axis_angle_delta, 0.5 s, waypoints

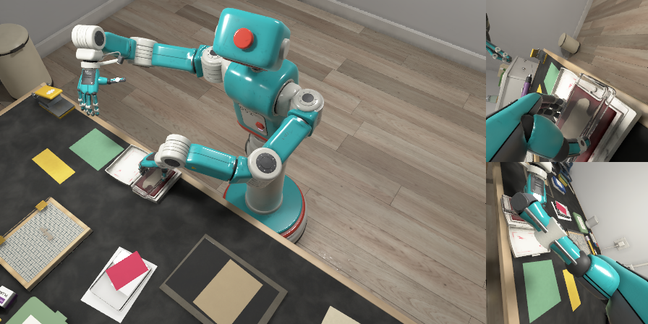R 383 -296 136, 0 1 -100, 87 50 1, 58, tips 80 1 21, 14 69 82, 2 70 83, -8 71 80, -19 68 67. L 421 -82 34, 19 -1 -98, 2 100 0, 39, tips 10 -7 82, 14 -57 82, 3 -56 83, -8 -58 80, -18 -52 72. Camera 748 438 872, -47 -35 -81, -59 81 0

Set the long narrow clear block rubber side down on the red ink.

right position: 0.0 0.1 0.0; gripper: 5.9; thumb: 0.1 -0.1 0.0; index: 0.1 0.2 -0.1; middle: 0.0 0.1 0.0; ring: 0.0 0.0 0.0; little: 0.1 0.0 0.0
left position: 0.0 0.0 0.8; rotation: 0.48 0.40 0.78 0.6; gripper: 6.2; thumb: 0.0 1.5 -0.1; index: 0.0 -1.2 -0.1; middle: 0.0 -1.4 0.0; ring: 0.0 -1.2 0.0; little: 0.0 -1.4 -0.2
